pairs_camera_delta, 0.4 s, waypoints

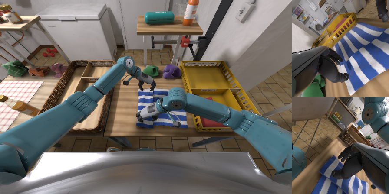R 10 124 529, -2 54 84, -100 -1 -2, 45, tips 15 17 125, 21 77 126, 4 77 125. L 6 -52 645, 1 53 85, -100 1 1, 43, tips 15 -18 124, 21 -76 125, 4 -76 125. Base. Head 0 57. Camera 581, 0 -54 -84

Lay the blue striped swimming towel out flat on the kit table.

R: position x=+12 y=+17 z=+25 rotation rx=-0.1 ry=+0.8 rz=-0.5 grip=-4 thumb thumb_x=+0 thumb_y=+2 thumb_z=+0 index index_x=+0 index_y=-2 index_z=+0 middle middle_x=+0 middle_y=-2 middle_z=+0 | L: position x=+23 y=+7 z=+29 rotation rx=-0.1 ry=-1.7 rz=+1.2 grip=-6 thumb thumb_x=+0 thumb_y=-4 thumb_z=+0 index index_x=+0 index_y=+4 index_z=+0 middle middle_x=+0 middle_y=+2 middle_z=+0 | base forward=+0 left=+0 turn_left=+0.0
